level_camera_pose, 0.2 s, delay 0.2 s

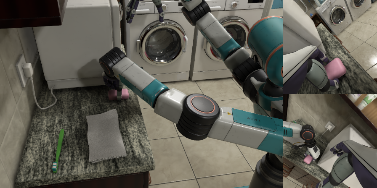R 13 296 902, 0 100 0, -99 0 -16, 93, tips 15 -10 122, 21 103 119, 4 105 123, -13 105 119, -28 101 98. L -91 573 849, 0 100 0, 16 0 -99, 28, tips 15 -14 122, 15 -77 123, 7 -35 85, -8 -31 77, -18 -32 69. Camera 592, 0 56 83, 100 0 0
R503574475500600500401500484093t500500500i500500500m500500500r500500500l500500500 L477643462500600500516500401028t500500500i500500500m500500500r500500500l500500500

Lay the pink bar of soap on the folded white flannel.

L477643462500600500516500401010t502478495i502523496m500503493r500502494l502501493
